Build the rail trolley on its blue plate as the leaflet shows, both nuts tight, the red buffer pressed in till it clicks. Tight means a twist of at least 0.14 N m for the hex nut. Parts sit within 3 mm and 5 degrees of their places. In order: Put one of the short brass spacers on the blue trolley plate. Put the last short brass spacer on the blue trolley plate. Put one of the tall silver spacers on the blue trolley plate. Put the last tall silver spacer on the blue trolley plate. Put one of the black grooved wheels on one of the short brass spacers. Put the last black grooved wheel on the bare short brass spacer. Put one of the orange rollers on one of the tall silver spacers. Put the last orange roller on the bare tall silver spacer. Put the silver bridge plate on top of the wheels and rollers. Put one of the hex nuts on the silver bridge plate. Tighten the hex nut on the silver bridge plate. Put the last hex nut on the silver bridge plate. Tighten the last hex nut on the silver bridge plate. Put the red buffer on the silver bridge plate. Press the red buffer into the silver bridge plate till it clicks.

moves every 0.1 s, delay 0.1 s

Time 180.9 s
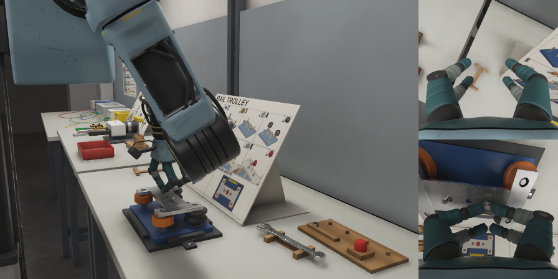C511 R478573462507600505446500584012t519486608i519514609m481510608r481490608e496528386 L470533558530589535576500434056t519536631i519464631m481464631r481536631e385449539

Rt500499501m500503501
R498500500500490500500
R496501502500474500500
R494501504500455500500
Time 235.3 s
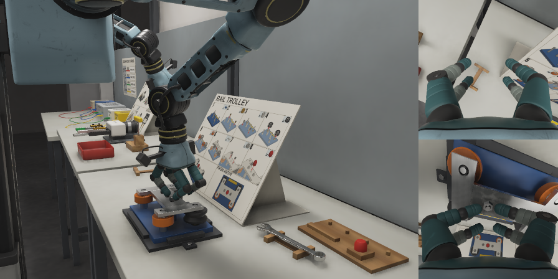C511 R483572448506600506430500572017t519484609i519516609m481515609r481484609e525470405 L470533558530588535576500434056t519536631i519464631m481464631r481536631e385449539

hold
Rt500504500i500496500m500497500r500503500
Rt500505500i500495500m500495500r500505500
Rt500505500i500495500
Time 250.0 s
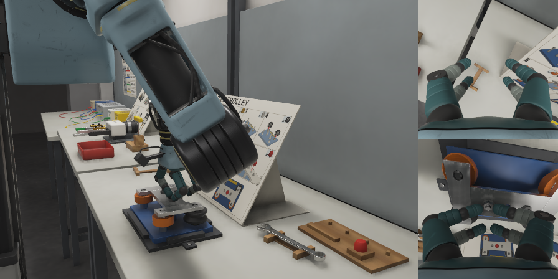C511 R484573448507600505446500584015t519484608i519516609m481513608r481486608e500527371 L470533558530588535576500434056t519536631i519464631m481464631r481536631e385449539

R499499499500499499500
R498499500500487499500
R496499502501472500500t500500501
R494500503501454500500
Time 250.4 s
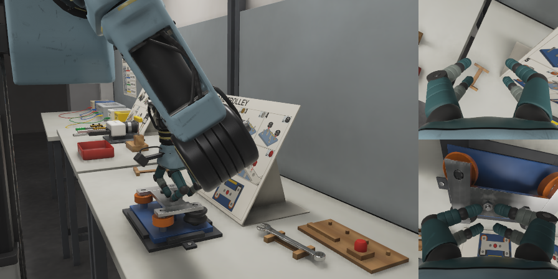C511 R483573448507600506436500577016t519484609i519516609m481515609r481484609e502526372 L470533558530588535576500434056t519536631i519464631m481464631r481536631e385449539

R492500504500441501500
R490500504500434500500
R489500502500431500500
R488500500500430500500
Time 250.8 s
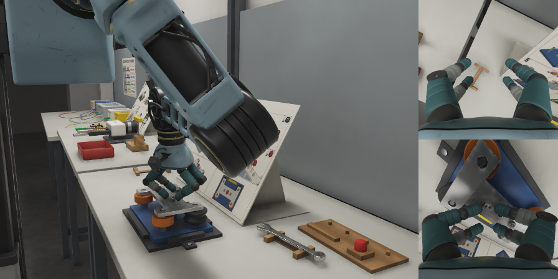C511 R480573450502600509402500518016t519484609i519516609m481515609r481484609e509521374 L470533558530588535576500434056t519536631i519464631m481464631r481536631e385449539

R489500497500430501500
R489500495500430501500
R490500493500430501500
R491499491500430500500e519476513
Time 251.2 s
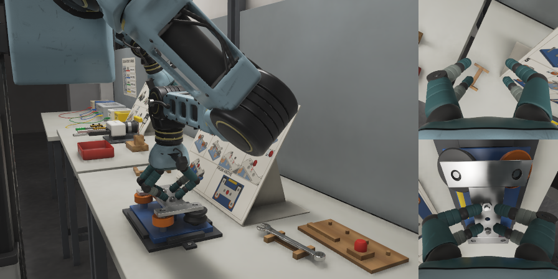C511 R477573449495600508414500450016t519484609i519516609m481515609r481484609e514516376 L470533558530588535576500434056t519536631i519464631m481464631r481536631e385449539

R493498489500430500500
R495498488500430500500
R497499488500430500500
R499499487499430500500
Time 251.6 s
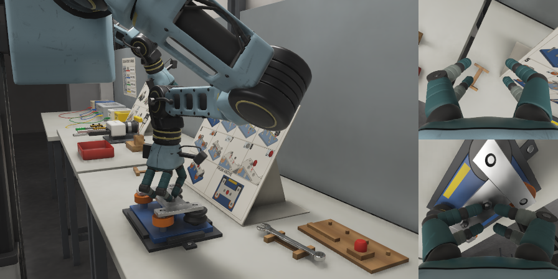C511 R474573445491600502477500403016t519484609i519516609m481515609r481484609e520508380 L470533558530588535576500434056t519536631i519464631m481464631r481536631e385449539

R501499487499430500500
R504499488499430501500
R506500489500430501500
R509500491500430500500
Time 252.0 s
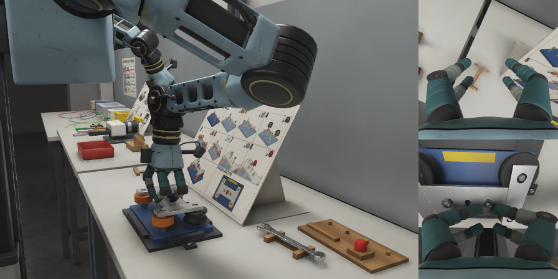C511 R475573441492600495554500416016t519484609i519516609m481515609r481484609e524501385 L470533558530588535576500434056t519536631i519464631m481464631r481536631e385449539

R509500492500430500500
R510499494500435500500
R509500496499443500500
R506500498499460500500
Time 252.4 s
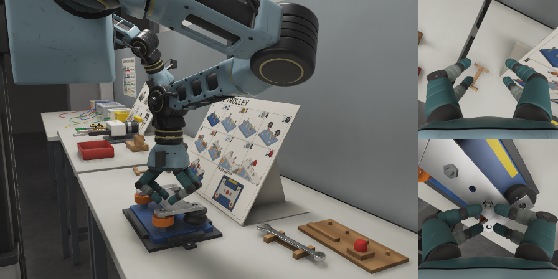C511 R479573439498600491598500478016t519484609i519516609m481515609r481484609e526494389 L470533558530588535576500434056t519536631i519464631m481464631r481536631e385449539

hold
R501500499500492500500
hold
hold
